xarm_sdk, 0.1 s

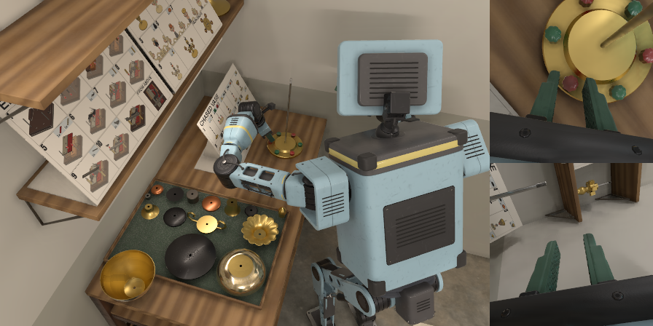R 477 -34 341, 62 70 34, -23 -25 94, 29. L 581 203 53, 3 -47 -88, -100 -6 -1, 28. Base. Camera -591 700 1274, 64 -21 -74, -32 -95 -1
right.set_servo_cartesian([476.5, -34.2, 341.0, 70.1, 0.0, 138.4])
right.set_gripper_position(222)
left.set_servo_cartesian([580.9, 203.1, 52.9, -179.6, -28.1, -86.8])
left.set_gripper_position(217)
base.move(0.0, 0.0, 0.0)

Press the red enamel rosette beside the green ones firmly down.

left.set_servo_cartesian([581.0, 203.3, 53.1, -179.6, -28.1, -86.9])
